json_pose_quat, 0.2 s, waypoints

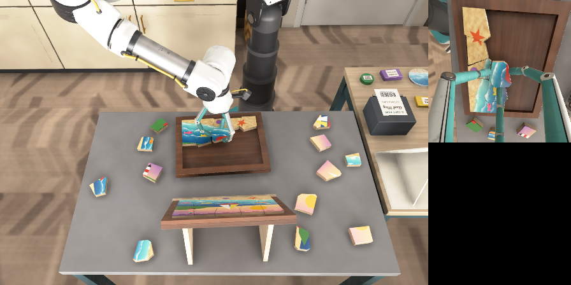R 239 -357 868, 0 0 -100, 57 -82 0, 43, tips 0 -28 199, 25 14 200, -24 14 199. Base. Camera 767 -687 1734, -48 29 -83, 53 85 -2
{"arm": {"position": [0.239, -0.357, 0.868], "rotation": [0.001, -0.954, -0.301, 0.001], "gripper": 0.043, "thumb": [0.000, -0.028, 0.199], "index": [0.025, 0.014, 0.200], "middle": [-0.024, 0.014, 0.199]}, "base": [0.000, 0.000, 0.000]}

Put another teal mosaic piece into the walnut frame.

{"arm": {"position": [0.239, -0.357, 0.870], "gripper": 0.029, "thumb": [0.000, -0.023, 0.198], "index": [0.018, 0.010, 0.197], "middle": [-0.019, 0.010, 0.198]}}
